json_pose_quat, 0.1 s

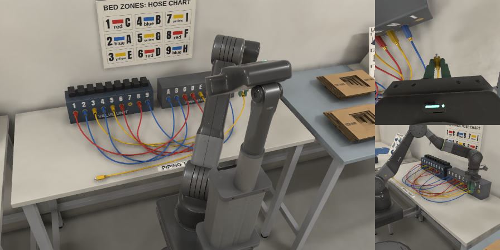R 528 -391 100, 0 0 -100, -20 -98 0, 15. Base. Camera -611 331 1006, 71 -28 -65, -33 -94 6
{"arm": {"position": [0.528, -0.391, 0.100], "rotation": [0.000, 0.995, -0.103, 0.000], "gripper": 0.015}, "base": [0.000, 0.000, 0.000]}

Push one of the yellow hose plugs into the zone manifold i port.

{"arm": {"position": [0.559, -0.380, 0.087], "rotation": [0.000, 1.000, -0.020, 0.000], "gripper": 0.000}}
